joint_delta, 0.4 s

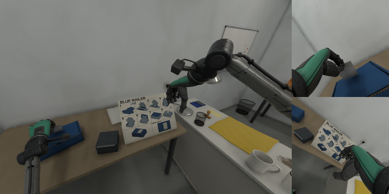R joints 83 54 -48 119 73 -95 40, 471 -165 1127, -2 0 -100, 96 27 -2, 60, tips 15 10 124, 21 84 125, 4 84 126, -13 85 121, -27 86 109. L joints 22 -1 31 94 1 -20 -9, 617 490 917, 67 36 -65, -57 -31 -76, 0, tips 15 -42 123, 24 -51 125, 6 -52 125, -10 -43 57, -21 -41 52. Torso joints 256. Base. Camera 144 -9 1338, 88 -9 -46, -10 -100 1

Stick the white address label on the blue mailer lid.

R500500500500500500500501t500501500i501500500m500500500r500500500l500499500 L489504501439503542503500t505467481i495519490m498516490r500500500l500499499 B500500500
